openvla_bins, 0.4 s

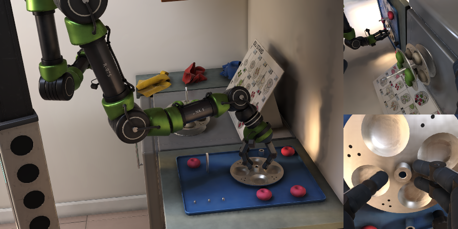R 277 160 1530, 6 90 42, -95 -8 32, 30, tips 0 -24 145, 12 22 146, -12 23 146. L -192 -84 1901, 59 60 -54, 15 58 80, 126, tips 0 75 145, 12 -74 147, -12 -74 147. Base. Camera 1704, -7 -90 -42

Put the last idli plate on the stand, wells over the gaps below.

128 131 130 128 128 128 61 128 128 128 128 128 128 128 128 128 128 128 128 128 128 128 255 128 128 128 128 128 128 128 128 128 128 128 128
